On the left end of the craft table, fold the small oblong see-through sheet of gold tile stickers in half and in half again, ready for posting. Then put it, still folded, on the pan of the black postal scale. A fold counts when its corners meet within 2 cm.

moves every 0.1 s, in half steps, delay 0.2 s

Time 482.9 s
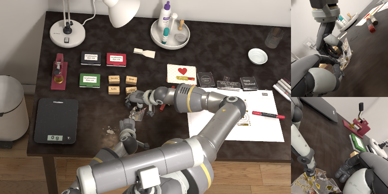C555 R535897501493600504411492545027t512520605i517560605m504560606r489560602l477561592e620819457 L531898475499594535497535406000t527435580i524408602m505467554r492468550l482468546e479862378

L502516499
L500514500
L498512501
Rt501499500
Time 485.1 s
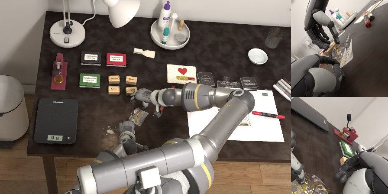C555 R539888499482598510414479546026t512520605i517559605m504559605r489559602l477560592e624806455 L531903475499594535497535406000t527435580i524407602m505467554r492468550l482468546e481863376

R502498499t500501500i500499500m500499500r500499500l500499500e505506496 Le495502504
R508496497501504504500e512502492
R509486495505506509500
R517480488506506511500
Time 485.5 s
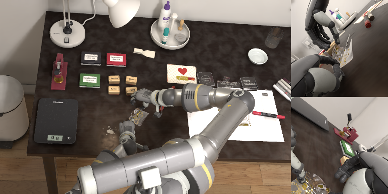C555 R539889499483598510414480546025t513521605i517558605m504558605r489559602l476560592e624807455 L531903475499594535497535407000t527435580i524407602m505467554r492468550l482468546e480863377

R519486483506506511500
R516492486503506509500t500501500m500499500r500499500l500499500 Li500506502
R516496484504506511500t500503500i500499500
R519500481507506513500t501507498i500497499m500498499
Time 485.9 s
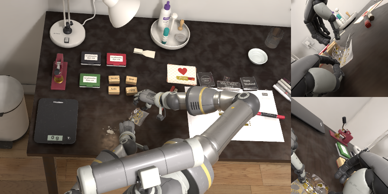C555 R542885496475596516418471549024t513521604i517558605m504558605r489558602l476559592e630805450 L531903475499594535497535407000t527435580i524407602m505467554r492468550l482468546e480863377

R518500479509506514500t500499500i500499500m500499500e532524463
R519502476509506514500t500499500i500501500r500499500l500499500e529524462
R525510474512508517500m500501500e534534452
R527520469516512522500t500505499i500498500m500499500e533542448
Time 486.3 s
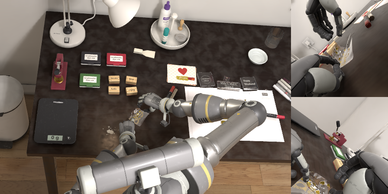C555 R546885492468592522423461551019t513524604i517556605m504556605r489557602l476559592e636810442 L531903475499594535498535407000t527435580i524407602m505467554r492468550l482468546e480863377

R522522471516512522500t500500501i500499500e512520479
R514522478514508521500t500501500m500499500e484482527 Li499507502
R506516487509504514500t500497500e477478538
Rt500498500e486492520
